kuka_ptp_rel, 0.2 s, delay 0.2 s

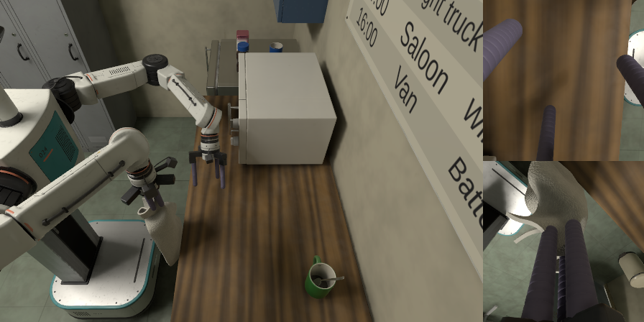R joints 143 50 57 121 89 99 120, 480 -184 1088, 6 0 -100, 100 0 6, 12. L joints 85 40 93 97 -55 -75 -1, 622 18 930, 2 -52 -85, -97 -22 12, 110. Torso joints 704. Camera 725 -676 1842, 1 66 -75, 100 -1 0

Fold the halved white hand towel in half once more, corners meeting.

R: PTP_REL {A1 -1.85, A2 -3.37, A3 -0.37, A4 -6.98, A5 0.76, A6 0.93, A7 -4.41}
R: GRIP(6.9)
